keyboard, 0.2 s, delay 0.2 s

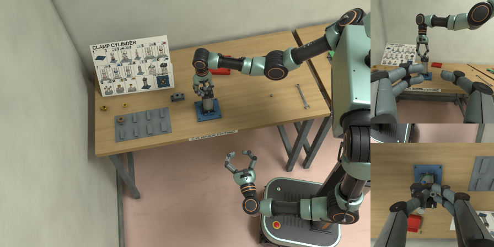R -24 1273 1006, 0 100 1, -98 0 -20, 4, tips 0 -13 146, 12 7 147, -12 9 147. L 112 1237 651, -17 -11 98, 99 0 17, 29, tips 0 24 129, 12 -23 131, -12 -23 131. Base. Camera 2317, -7 84 54, 100 9 0

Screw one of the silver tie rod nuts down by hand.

R> d1 s1 e21 x4 index 0 -2 0 middle 0 -1 0 L> x1
